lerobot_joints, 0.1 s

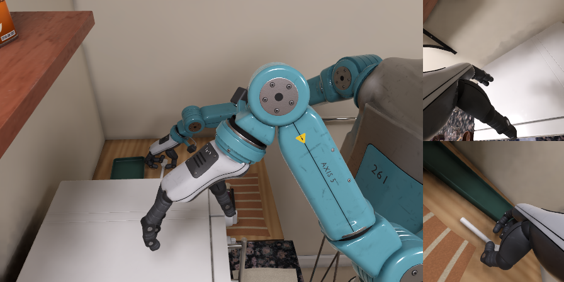R joints 7 49 2 77 38 -49 16, 456 -575 923, 4 -1 -100, 92 -40 4, 13, tips 18 28 106, 18 67 108, 7 44 74. L joints 81 -12 -30 74 13 -115 36, 549 -4 1317, 0 0 -100, -100 0 0, 96, tips 15 12 123, 21 -106 124, 4 -106 125. Torso joints 440. Base. Camera 652 301 1704, -32 -73 -60, -92 40 0
{"right_j1.pos": 6.9, "right_j2.pos": 48.8, "right_j3.pos": 2.4, "right_j4.pos": 76.8, "right_j5.pos": 38.5, "right_j6.pos": -49.4, "right_j7.pos": 16.2, "right_grip.pos": 13, "right_thumb_x.pos": 17.7, "right_thumb_y.pos": 27.7, "right_thumb_z.pos": 106.4, "right_index_x.pos": 17.8, "right_index_y.pos": 66.7, "right_index_z.pos": 108.1, "right_middle_x.pos": 6.6, "right_middle_y.pos": 43.9, "right_middle_z.pos": 73.9, "left_j1.pos": 81.5, "left_j2.pos": -12.3, "left_j3.pos": -30.5, "left_j4.pos": 73.6, "left_j5.pos": 12.9, "left_j6.pos": -115.0, "left_j7.pos": 36.3, "left_grip.pos": 100, "left_thumb_x.pos": 15.1, "left_thumb_y.pos": 12.0, "left_thumb_z.pos": 123.1, "left_index_x.pos": 21.2, "left_index_y.pos": -105.6, "left_index_z.pos": 124.3, "left_middle_x.pos": 4.1, "left_middle_y.pos": -106.2, "left_middle_z.pos": 125.3, "t1.pos": 439.7, "forward.pos": 0.0, "left.pos": 0.0, "turn_left.pos": 0.0}

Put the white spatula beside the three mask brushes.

{"right_j1.pos": 6.5, "right_j2.pos": 48.1, "right_j3.pos": 2.2, "right_j4.pos": 76.1, "right_j5.pos": 37.9, "right_j6.pos": -48.2, "right_j7.pos": 16.1, "right_grip.pos": 13, "right_thumb_x.pos": 17.6, "right_thumb_y.pos": 27.3, "right_thumb_z.pos": 106.7, "right_index_x.pos": 17.8, "right_index_y.pos": 66.7, "right_index_z.pos": 108.1, "right_middle_x.pos": 6.2, "right_middle_y.pos": 43.9, "right_middle_z.pos": 73.3, "left_j1.pos": 81.5, "left_j2.pos": -12.3, "left_j3.pos": -30.5, "left_j4.pos": 73.6, "left_j5.pos": 12.9, "left_j6.pos": -115.1, "left_j7.pos": 36.3, "left_grip.pos": 100, "left_thumb_x.pos": 15.2, "left_thumb_y.pos": 11.9, "left_thumb_z.pos": 123.1, "left_index_x.pos": 21.2, "left_index_y.pos": -105.6, "left_index_z.pos": 124.3, "left_middle_x.pos": 4.1, "left_middle_y.pos": -106.2, "left_middle_z.pos": 125.3, "t1.pos": 439.7, "forward.pos": 0.0, "left.pos": 0.0, "turn_left.pos": 0.0}
